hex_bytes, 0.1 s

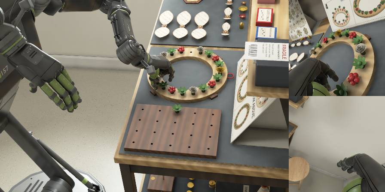R -273 718 802, 0 100 0, 90 0 -43, 96, tips 15 -12 123, 21 106 124, 4 106 125, -13 107 122, -28 104 102. L -40 1159 1318, 4 100 3, -83 5 -55, 31, tips 15 -15 124, 15 -78 125, 6 -43 74, -10 -41 65, -22 -39 59. Base. Camera 1217, -6 68 73, 100 9 0

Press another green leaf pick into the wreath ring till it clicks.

8008008008008008000008008008008008008008008008008008008008008008007FD8777DD800800800AE2800800800800800800800800800800800800800800800800800800
